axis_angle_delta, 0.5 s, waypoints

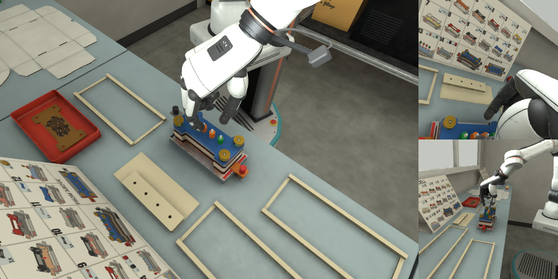R 440 470 145, -1 -2 -100, 98 -20 -1, 18, tips 21 39 177, 22 94 178, 9 62 105, -14 57 94, -30 55 84. Base. Camera 632 753 561, -32 -48 -82, -85 53 2

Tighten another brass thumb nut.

position: 0.3 5.5 -1.0; rotation: 0.03 -0.01 1.00 39.3; gripper: 1.8; thumb: 0.0 0.0 0.0; index: 0.0 0.0 0.0; middle: 0.0 0.0 0.0; ring: 0.0 0.0 0.0; little: 0.0 0.0 -0.1
base: 0.0 0.0 0.0
